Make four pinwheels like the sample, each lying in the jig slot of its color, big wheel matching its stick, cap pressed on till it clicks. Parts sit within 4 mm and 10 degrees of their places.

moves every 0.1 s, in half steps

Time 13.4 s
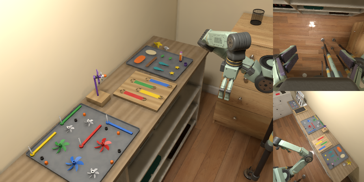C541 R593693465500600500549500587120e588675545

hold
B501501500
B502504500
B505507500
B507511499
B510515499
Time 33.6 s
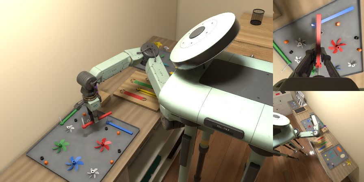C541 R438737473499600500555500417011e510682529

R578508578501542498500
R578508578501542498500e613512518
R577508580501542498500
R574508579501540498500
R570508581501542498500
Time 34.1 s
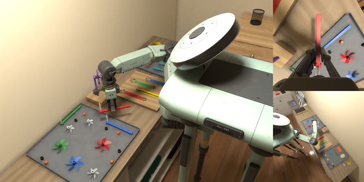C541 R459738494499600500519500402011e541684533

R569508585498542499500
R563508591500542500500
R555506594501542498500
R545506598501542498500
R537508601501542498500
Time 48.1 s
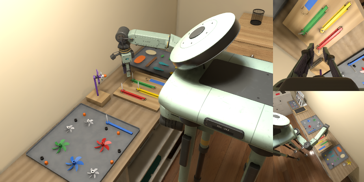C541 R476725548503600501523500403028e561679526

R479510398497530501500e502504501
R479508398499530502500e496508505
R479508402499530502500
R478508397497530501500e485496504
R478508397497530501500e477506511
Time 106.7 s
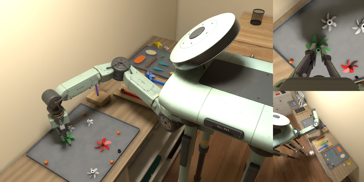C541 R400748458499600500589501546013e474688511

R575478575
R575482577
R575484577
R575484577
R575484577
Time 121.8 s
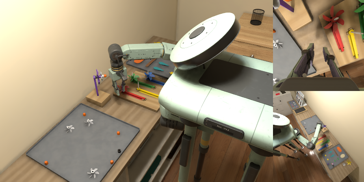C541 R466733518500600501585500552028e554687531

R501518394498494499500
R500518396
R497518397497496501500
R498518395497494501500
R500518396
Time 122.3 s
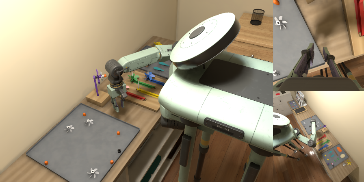C541 R466738490500600501583500556028e546683532

R499518394498496499500e428504508
R498518395498494499500e415506507
R498520395498494499500e403512504
R500518396499496502500e396510496
R499516398497496501500e395502484
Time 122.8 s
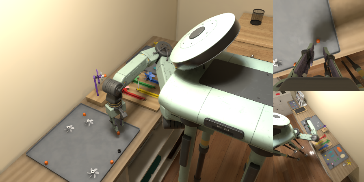C541 R466743461500600501580499559028e522683532

R498518400498496499500e384510479
R500522405498496499500e386510469
R500528425497496501500e415502469
R500528452497496501500
R499518478
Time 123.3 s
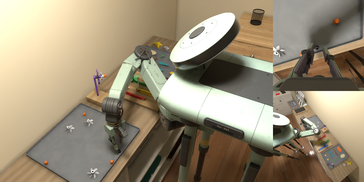C541 R466749440500600500578500562028e497683525

hold
hold
hold
R500516500
R500532500
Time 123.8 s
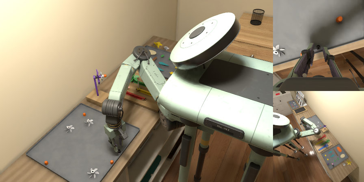C541 R466751439500600500578500563028e496684524

R500538500
R500530500
R500516500
R500506500
hold
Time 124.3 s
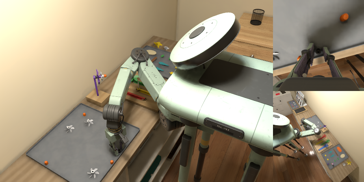C541 R466757439500600500578500563028e494686525

R500500500502500501472
hold
R500500500500500500500
hold
hold
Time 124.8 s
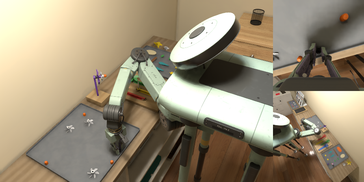C541 R466757439500600500578500563015e494686524

hold
hold
hold
hold
hold
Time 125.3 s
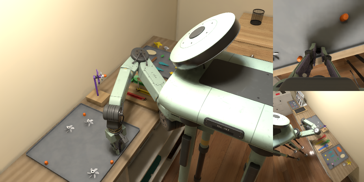C541 R466757439500600500578500563014e494686524

R502476510
R504452524
R512448554
R519454582
R523464601
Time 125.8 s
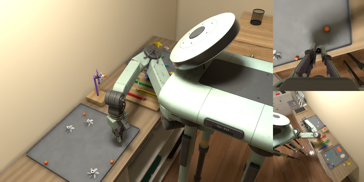C541 R468746453499600499578501563014e510687531

R525474607
R524480608
R524482608e617534510
R525484611e624506494
R524486608e613496484
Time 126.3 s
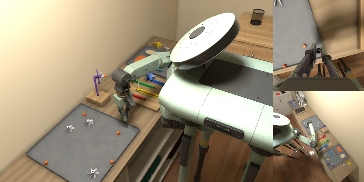C541 R475741482500600499578501563014e544696536

R524486608e604488476
R524486608e597474468
R524486608e582472466
R524484610e565494475
R525486613e551492475
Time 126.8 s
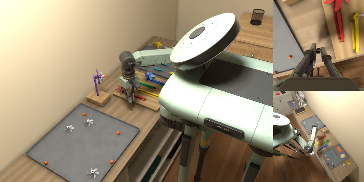C541 R481737511499600499578501563014e568693529

R524486608e543478474
R524486608e531488481
R525488611e517506492
R524492608e511506496
R523494606e507480490
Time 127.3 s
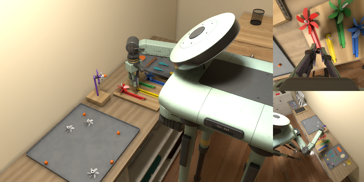C541 R488734541500600499578501563014e575692525

R518502584e504476491
R514510560
R507510532
hold
hold
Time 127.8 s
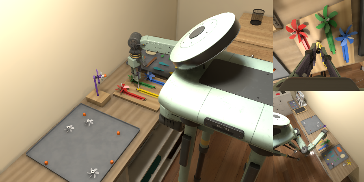C541 R490735551500600500578500563014e575690524

hold
R502512496
R503526495
R502536496
R499540497
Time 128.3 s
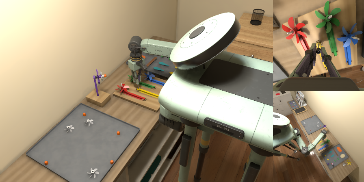C541 R491741551500600500578500563014e576692524

R500546500
R500554500
R500544500
R500530500
hold
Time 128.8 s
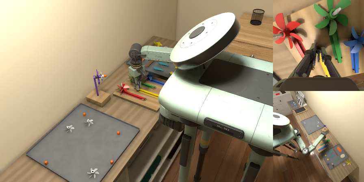C541 R491752551500600500578500563014e577698525

R500504500
hold
hold
R500500500500500500514
hold
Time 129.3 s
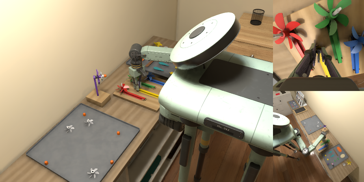C541 R491752551500600500578500563016e577698525

hold
hold
hold
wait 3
R500476500
R500450500500502500500
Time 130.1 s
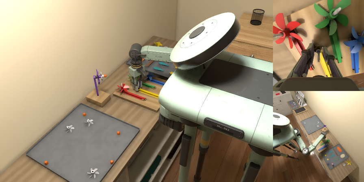C541 R491750551500600500578500563028e577697525

R497424496500504500500
R491414491500506500500
R466434469500506500500
R439460445498506499500
R426488432498504499500e444470516
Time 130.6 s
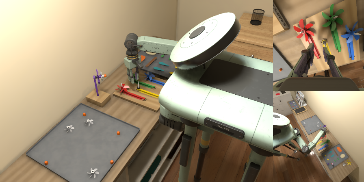C541 R484732544500600500581500559028e571687525

R424504431500504500500
R424512431500506500500
R422516431500506500500
R424518431499504502500
R425518430499504502500
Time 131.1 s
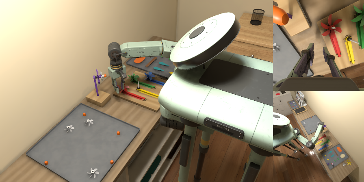C541 R463735525500600500583500555028e552682530

R426516432499506502500e420506516
R426518432499506502500e415518516
R424518431499506502500e411518511
R424518431500504500500e409504502
R427518433500504500500
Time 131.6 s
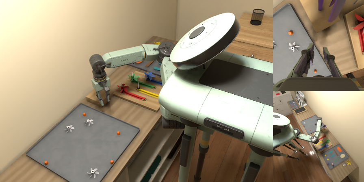C541 R442740507501600500586499551028e528684533

R427520433499506502500
R427522433499506502500
R430526437499504502500
R448526451
R464524468501502503500
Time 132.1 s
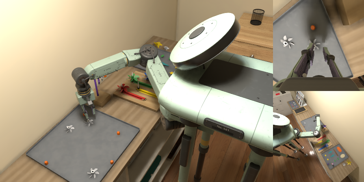C541 R424746490501600500588499547028e505685529

R481514484
R495506496
hold
hold
R499516502
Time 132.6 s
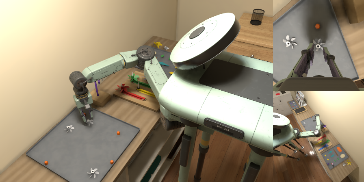C541 R422748488500600500589500546028e503686528

R498532499
R498536499
R500528500
R502516501
hold
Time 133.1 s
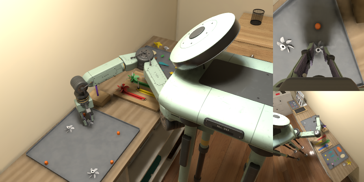C541 R422756488500600500589500546028e502689529

hold
R500500500500500500472
hold
hold
hold
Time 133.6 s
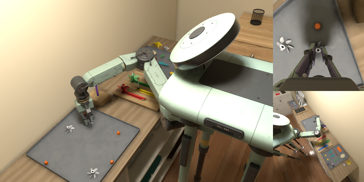C541 R422756488500600500589500546014e502689529

hold
hold
hold
hold
hold
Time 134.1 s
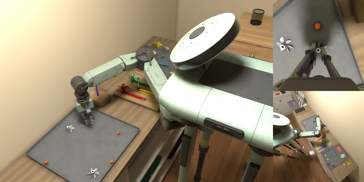C541 R422756488500600500589500546013e502689529

hold
R510480507
R524460520
R548456538
R569464556
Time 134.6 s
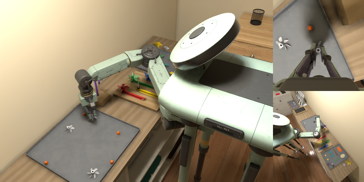C541 R429748494499600501589501546013e509686530

R581472567
R583476568
R581478567
R582480571
R579480572499500497500
